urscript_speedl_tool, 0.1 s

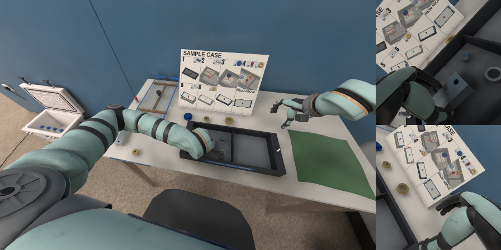R 336 375 304, 0 100 0, -9 0 100, 62, tips 13 2 105, 18 76 105, 4 76 105. L 57 502 268, 3 100 0, -21 1 -98, 32, tips 13 -16 104, 18 -60 105, 3 -61 105. Base. Head 14 49. Camera 1399, -2 80 59, 100 2 0

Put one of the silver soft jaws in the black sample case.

speedl(in_tool([0.000, 0.000, 0.000, 0.00, 0.00, 0.00]), a=5) # right
rq_move(59) # right
set_thumb([0.000, 0.000, 0.000]) # right
set_index([0.000, 0.000, 0.000]) # right
set_middle([0.000, 0.000, 0.000]) # right
speedl(in_tool([0.000, 0.000, 0.000, 0.00, 0.00, 0.00]), a=5) # left
rq_move(200) # left
set_thumb([0.000, 0.000, 0.000]) # left
set_index([0.000, 0.000, 0.000]) # left
set_middle([0.000, 0.000, 0.000]) # left
set_base([0.000, 0.000, 0.00])
set_head([0.00, 0.00])
